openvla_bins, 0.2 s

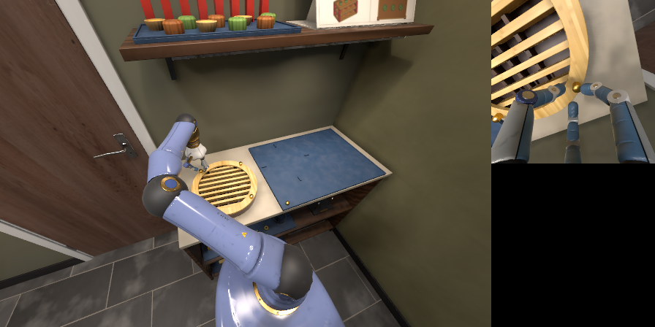R -218 18 798, 1 67 74, -76 -47 44, 28, tips 0 -22 147, 19 11 146, -19 11 146. Base. Camera 1531, 0 -69 -73

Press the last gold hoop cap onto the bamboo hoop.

155 127 113 128 128 128 51 128 128 128 128 128 128 128 128 128 128 128 128
